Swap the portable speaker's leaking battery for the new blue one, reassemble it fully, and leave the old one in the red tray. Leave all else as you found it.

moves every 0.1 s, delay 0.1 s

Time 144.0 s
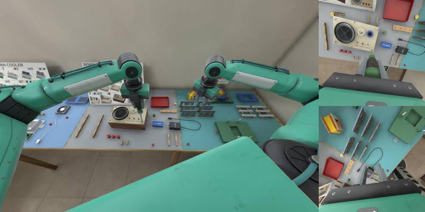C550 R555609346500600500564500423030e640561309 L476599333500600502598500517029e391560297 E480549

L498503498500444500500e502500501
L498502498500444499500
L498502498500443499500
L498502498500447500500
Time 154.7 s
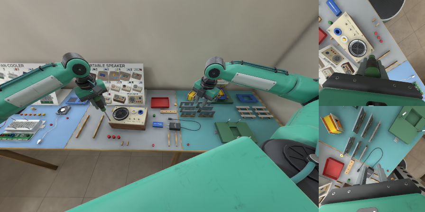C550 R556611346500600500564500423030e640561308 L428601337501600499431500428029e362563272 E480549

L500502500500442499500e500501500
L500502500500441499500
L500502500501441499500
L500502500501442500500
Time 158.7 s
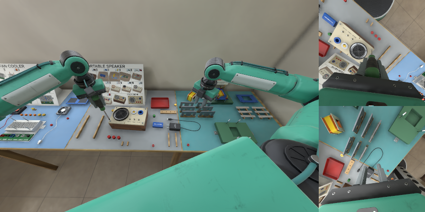C550 R556611346500600500564500423030e641560308 L427599337501600498405500467029e361561272 E480549

L499498498500534500500
hold
L499498499
L499499499500500500500
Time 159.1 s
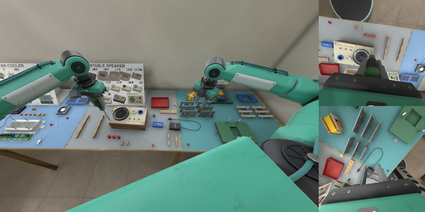C550 R556611346500600500564500423030e640562308 L427599336500600498400500507029e361561272 E480549

hold
hold
L499504498
L499509498500496500500
L500507499500476500500e499502499
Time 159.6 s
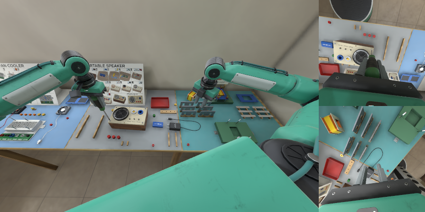C550 R556611346500600500564500423030e640562308 L427600336500600498400500508029e361562272 E480549

L501503499500455500500
L501502499500445500500
L501502499501443499500e500503499
L500502499501441499500
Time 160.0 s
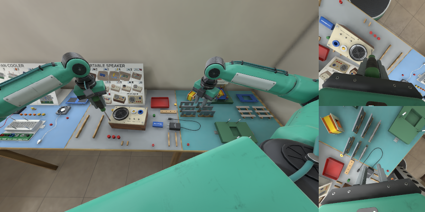C550 R556610346500600500564500423030e640562308 L427601337501600498411500454029e361562272 E480549

L500502500501441499500e500501500
L501502500500441500500
L501502501500442500500
L500502500500443500500e500501500
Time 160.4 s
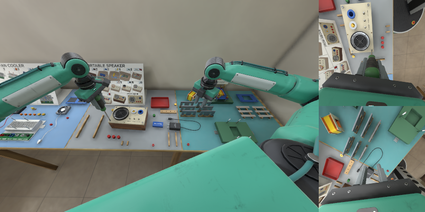C550 R556610346500600500564500423030e640562308 L428601337502600500478500402029e361562272 E480549

L499502500501442499500
L499502500501442499500
L499502500501441499500
L499502500501441500500e500501500
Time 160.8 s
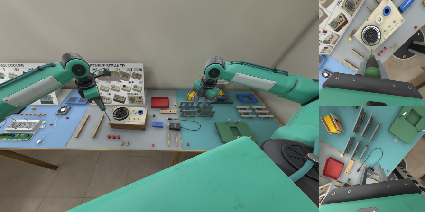C550 R556610346500600500564500423030e640562308 L428601338501600501559500419029e361563272 E480549

L498502500501441500500
L498502500501441499500
L498502499501442499500e500501500
L498502499501442500500
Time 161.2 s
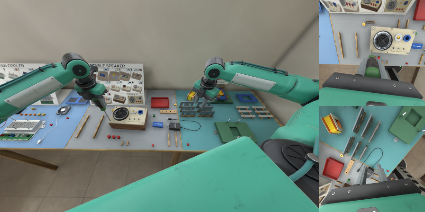C550 R556611346500600500564500423030e640562308 L427601338500600502600500494029e361564272 E480549

L498502499501442500500
L498502498501442500500
L498502498501442500500e500502500
L498502498501442500500
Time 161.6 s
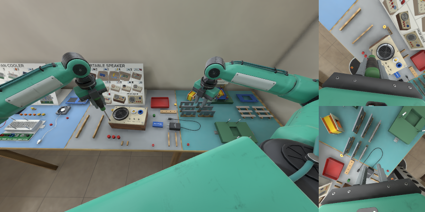C550 R556610346500600500564500423030e640562308 L427601338498600501570501571029e362564272 E480549

L499501498501446500500
L499496498501466500500e500498500
L499491498501492500500e498484499
L499490499500523500500e498481499
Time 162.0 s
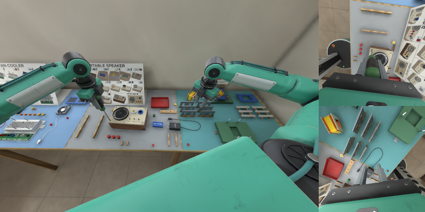C550 R556611346500600500564500423030e640562308 L426601337498600500507501600029e362564272 E480549

L500495499500546500500e499491499
L501497500500555500500e500498500
L501499500499557500500
L501499500499558500500
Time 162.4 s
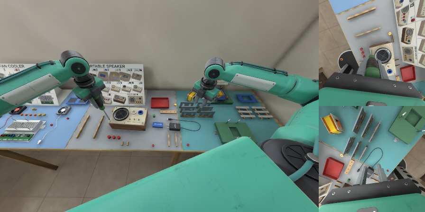C550 R556611346500600500564500423030e640562308 L427599338498600502557500582029e361559272 E480549

L501499499499557500500
L501499498500557500500e500500500
L501499498500557500500
L500499499500557500500
